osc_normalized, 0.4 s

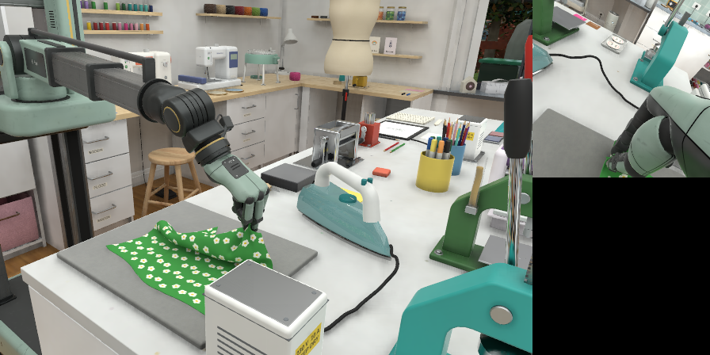R 948 -86 101, 1 14 -99, 100 -3 0, 0, tips 14 37 125, 18 49 125, 6 45 63, -10 43 55. Camera 1362 -622 450, -55 76 -35, 80 59 3

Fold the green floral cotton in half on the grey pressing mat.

[-0.004, 0.059, 0.009, -0.062, 0.000, 0.019, 0.99, 0.000, 0.000, 0.000, 0.000, 0.000, 0.000, 0.000, 0.000, 0.000, 0.000, 0.000, 0.000]
